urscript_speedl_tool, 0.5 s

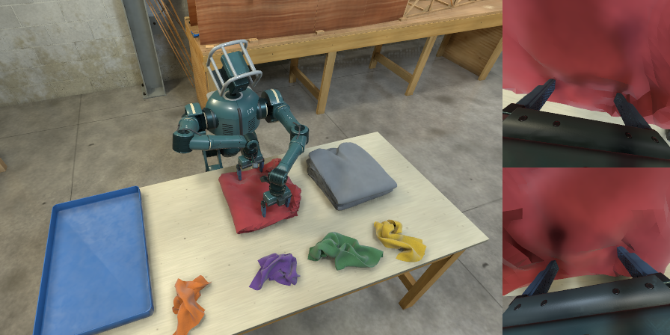R -3 1083 1060, 0 100 0, -88 0 -47, 110. L 110 1087 841, 0 100 0, 89 0 46, 110. Base. Camera 1938, 0 70 71, 100 0 0

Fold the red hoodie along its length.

speedl(in_tool([0.003, 0.036, 0.004, 0.00, 0.00, -0.29]), a=5) # right
rq_move(1) # right
speedl(in_tool([0.003, 0.035, 0.006, 0.01, -0.01, -0.29]), a=5) # left
rq_move(0) # left
set_base([0.000, 0.000, 0.000])
